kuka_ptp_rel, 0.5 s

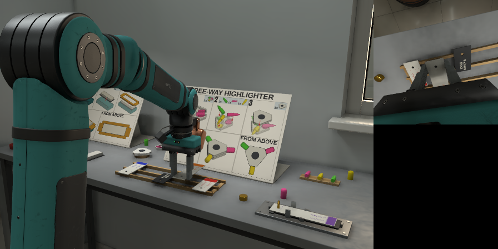R joints -30 5 106 0 69 11, 606 311 48, 0 0 -100, -32 95 0, 43. Camera -53 -457 455, 64 73 -24, 75 -66 0

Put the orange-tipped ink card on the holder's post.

PTP_REL {A1 8.20, A2 -1.74, A3 -0.98, A4 0.35, A5 3.01, A6 18.45}
GRIP(36.4)
